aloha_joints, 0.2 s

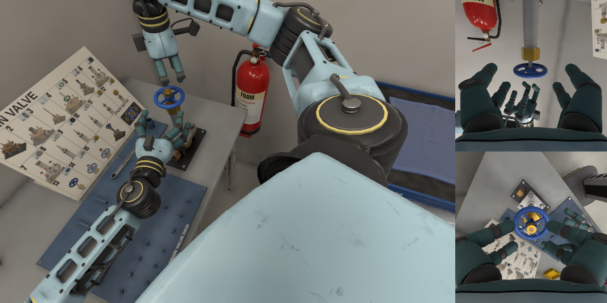R joints 72 59 -57 97 -98 108 64, 488 -322 305, 0 -1 -100, -87 50 0, 40, tips 19 -28 112, 19 28 112, -19 28 112, -19 -28 113. L joints 44 6 -84 91 -36 -28 -8, 453 -242 236, 58 -81 -8, 82 58 0, 104, tips 19 60 131, 19 -60 131, -19 -45 135, -19 47 135. Torso joints 841. Base. Head -52 58. Camera 96 -56 669, 32 -42 -85, -79 -61 0
[0.763, 0.105, -1.471, 1.582, -0.633, -0.485, -0.147, 0.93, 0.019, 0.060, 0.131, 0.019, -0.060, 0.131, -0.019, -0.045, 0.135, -0.019, 0.047, 0.135, 1.250, 1.025, -0.989, 1.690, -1.714, 1.893, 1.112, 0.36, 0.019, -0.028, 0.112, 0.019, 0.028, 0.112, -0.019, 0.028, 0.112, -0.019, -0.028, 0.113, 0.841, 0.000, 0.000, 0.000, -0.910, 1.010]

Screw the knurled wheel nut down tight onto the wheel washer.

[0.738, 0.269, -1.503, 1.808, -0.643, -0.551, -0.156, 0.93, 0.019, 0.060, 0.131, 0.019, -0.059, 0.131, -0.019, -0.059, 0.131, -0.019, 0.060, 0.131, 1.395, 1.023, -1.068, 1.655, -1.645, 1.934, 1.116, 0.36, 0.019, -0.028, 0.112, 0.019, 0.028, 0.112, -0.019, 0.028, 0.112, -0.019, -0.028, 0.112, 0.841, 0.000, 0.000, 0.000, -0.910, 1.010]
